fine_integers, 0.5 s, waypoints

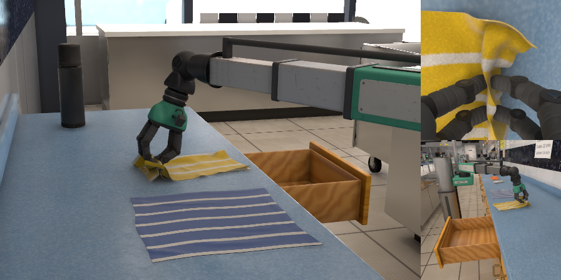R 549 -671 769, 36 5 -93, 92 13 36, 0, tips 18 -9 144, 18 7 143, -18 8 143, -18 -8 143. Camera 765 644 1184, -26 -93 -26, -96 26 1
54884,-67075,76933,18763,21705,4106,0,1835,-900,14378,1842,687,14250,-1842,756,14294,-1842,-825,14258

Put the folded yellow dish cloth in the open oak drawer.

50501,-67764,84103,15909,18386,8633,0,1835,1200,13176,1842,-2180,12484,-1842,-2218,12426,-1842,2024,12552
